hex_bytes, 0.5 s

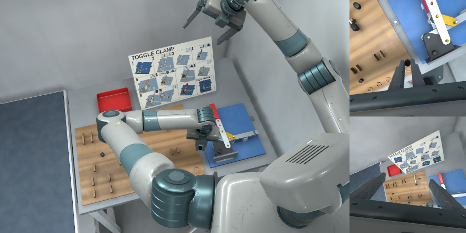R 93 736 777, -39 87 29, 88 45 -14, 128. L 102 1188 535, 0 100 -1, 99 0 -11, 17. Camera 1292, -1 86 51, 100 1 0

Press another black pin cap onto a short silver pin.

7FC7FD7FF800800800000A7CA7381980F819BF0FF0
